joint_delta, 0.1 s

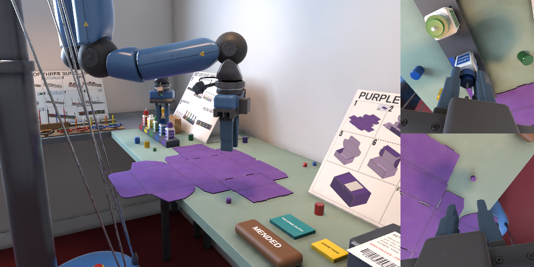R joints 37 -5 105 0 -100 13, 337 -411 147, 0 0 -100, -77 -64 0, 30. L joints -3 -5 95 0 -89 57, 402 202 89, 0 0 -100, 81 -58 0, 23. Torso joints 793. Base. Camera -81 -1070 366, 44 86 -24, 89 -46 -1

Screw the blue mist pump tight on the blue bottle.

L501500499501501209477 B500500500
